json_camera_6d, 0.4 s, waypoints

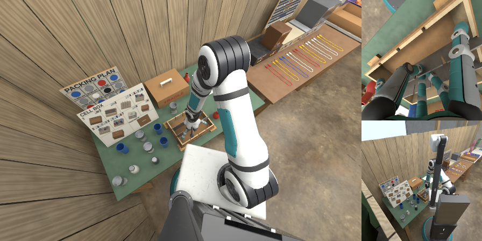R 75 48 959, 4 40 92, -55 -76 35, 1, tips 0 -4 145, 97 -32 142, 6 9 148, -5 9 148, -100 -32 140. Base. Camera 965, 0 -43 -90
{"arm": {"position": [0.075, 0.048, 0.959], "rotation": [-0.836, 0.517, -0.186, -0.547, -0.759, 0.353], "gripper": 0.001, "thumb": [0.000, -0.004, 0.145], "index": [0.097, -0.032, 0.142], "middle": [0.006, 0.009, 0.148], "ring": [-0.005, 0.009, 0.148], "little": [-0.100, -0.032, 0.140]}, "base": [0.000, 0.000, 0.000]}

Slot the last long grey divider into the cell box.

{"arm": {"position": [0.076, 0.054, 0.968], "rotation": [-0.836, 0.517, -0.186, -0.547, -0.757, 0.357], "gripper": 0.010, "thumb": [0.001, 0.015, 0.131], "index": [0.099, -0.032, 0.140], "middle": [-0.009, -0.009, 0.134], "ring": [0.009, -0.009, 0.133], "little": [-0.100, -0.032, 0.140]}, "base": [0.000, 0.000, 0.000]}
